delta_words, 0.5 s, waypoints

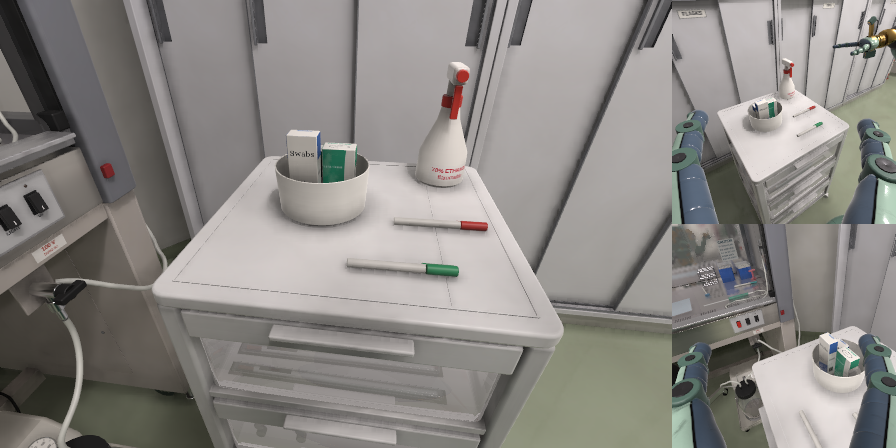R 123 -58 263, -86 14 49, 50 7 86, 83, tips 0 -49 96, 0 49 97. L -265 -122 82, 66 13 74, 74 8 -67, 83, tips 0 50 96, 0 -49 97. Camera 928, 0 53 85, 100 0 0

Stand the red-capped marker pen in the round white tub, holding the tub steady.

R right 10 down 20 away 15 tipnear 8 cw 5 tipleft 3 close 21t500513500i500486500 L right 15 down 15 away 25 close 21t500487500i500514500
